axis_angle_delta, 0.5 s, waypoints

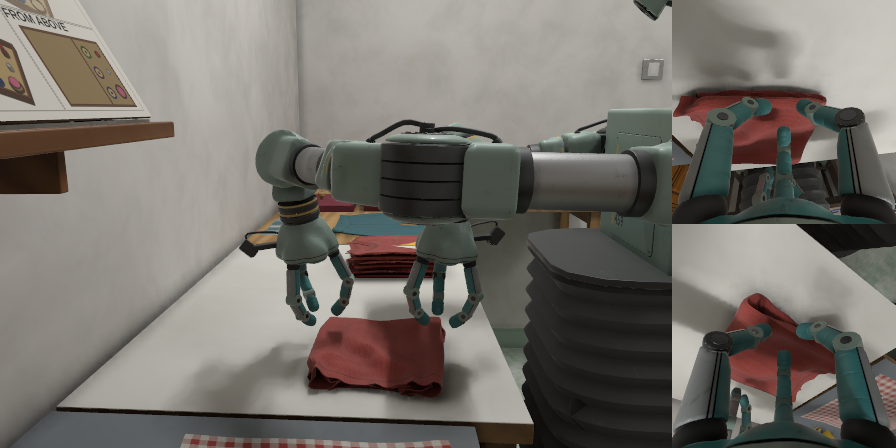R 379 32 65, 8 -5 -100, -2 100 -6, 34, tips 0 -25 147, 22 12 146, -22 12 147. L 562 23 65, -14 -13 -98, 54 -84 3, 34, tips 0 25 147, 22 -13 147, -21 -13 146. Base. Camera 425 864 368, 13 -97 -20, -99 -12 -2

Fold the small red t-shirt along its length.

right position: -0.8 -0.5 -0.1; rotation: 0.25 -0.22 -0.94 28.1; gripper: 3.4; thumb: 0.0 0.0 0.0; index: 0.0 0.0 0.0; middle: 0.0 0.0 0.0
left position: 0.0 -0.9 -0.2; rotation: 0.97 0.25 -0.05 7.1; gripper: 3.4; thumb: 0.0 0.0 0.0; index: 0.0 0.0 0.0; middle: 0.0 0.0 0.0
base: 0.0 0.0 0.0
